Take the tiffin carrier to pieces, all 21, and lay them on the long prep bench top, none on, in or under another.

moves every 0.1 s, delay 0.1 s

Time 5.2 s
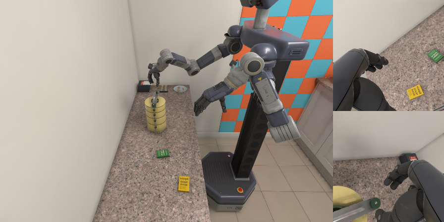C536 R476638519500600500435500576046t516518624i523579625m506579625r490540565l479539559e542623548 L543610399500600500600500497096t515512623i521394624m504394625r487393622l472396602e611619378

R503509510500511500500t500503500i500495500m500496500
R502504506500506500500t500503500i500495500m500497500
R502501503t501511498i499494499m500493498r500500499l500500499
Rt500501500i500499500m500499500r499500500l501500500
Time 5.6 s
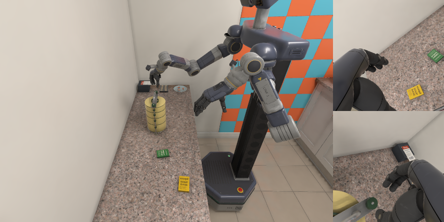C536 R476641522500600500445500584036t515522624i523573625m506573625r490540566l478539559e543623548 L543610399500600500600500497096t515512623i521394624m504394625r487393622l472396602e611619378

R501499501t501514497i499493499m500494498r500500499l501500499
R501500501t499495501i501501501m500502501r500500501l500500501
R501506501500501500500
R501513501500503500500
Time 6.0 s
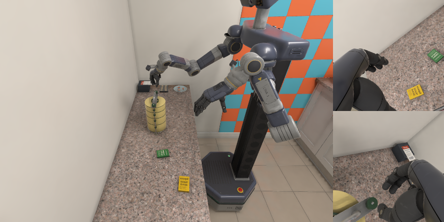C536 R476641522500600500446500584029t515526623i523570625m506571624r490540566l479539559e543623548 L543610399500600500600500497096t515512623i521394624m504394625r487393622l472396602e611619378

R501515500500503500500i500502500
R501516500500503500500
R501516500500503500500
R501516501500503500500
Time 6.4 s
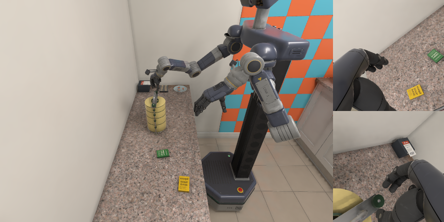C536 R476649522500600500450500587037t515521624i524573626m506573625r490540566l478539560e545626547 L543610399500600500600500497096t515512623i521394624m504394625r487393622l472396602e611619378

R501514501499503501500
R501511502
R501506502500501500500
hold
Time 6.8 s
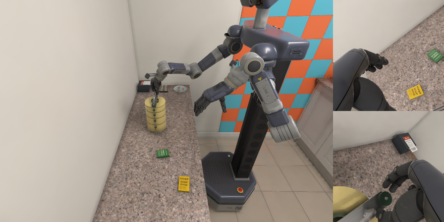C536 R476655522500600500453500588037t515520624i524573626m506573625r490540566l478539560e546628546 L543610399500600500600500497096t515512623i521394624m504394625r487393622l472396602e611619378

hold
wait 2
R502498501
hold
R502499502
